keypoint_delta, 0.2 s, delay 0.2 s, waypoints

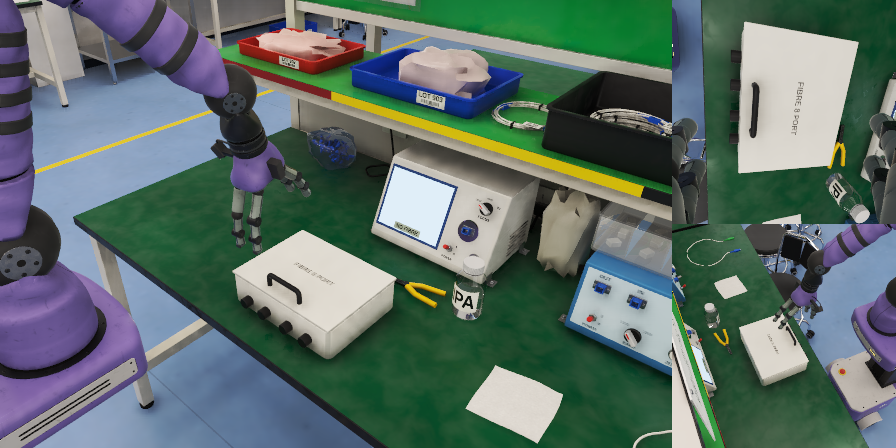R -110 510 821, 17 96 22, 53 -28 80, 126, tips 18 -74 147, 18 74 147, -18 74 147, -18 -74 147. Camera 1504, 0 54 84, 100 0 0

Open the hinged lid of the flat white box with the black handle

R511498488495502517523490491t500500500i500500500m500500500r500500500
